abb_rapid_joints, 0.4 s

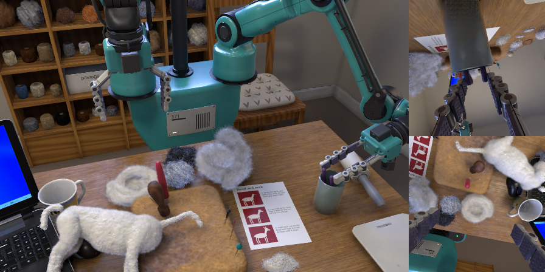R joints 6 4 107 0 90 -6, 469 -223 290, 0 0 -100, 0 -100 0, 116. L joints 27 60 140 69 111 82, 600 218 126, 8 -94 -34, 100 9 0, 38. Torso joints 92. Camera 1139 -282 704, -77 25 -58, 30 95 0
T_ROB_R: MoveAbsJ [5.9,4.2,106.8,0.0,90.0,-5.9], vmax, fine, tool0;
T_ROB_R: g_MoveTo 116.0;
T_ROB_L: MoveAbsJ [27.0,59.8,140.5,68.9,110.7,81.9], vmax, fine, tool0;
T_ROB_L: g_MoveTo 37.7;
Set_torso [92.2];

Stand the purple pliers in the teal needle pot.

T_ROB_R: MoveAbsJ [5.9,4.2,106.8,0.0,89.9,-5.9], vmax, fine, tool0;
T_ROB_L: MoveAbsJ [27.0,59.8,140.5,69.0,110.7,82.1], vmax, fine, tool0;
T_ROB_L: g_MoveTo 61.8;
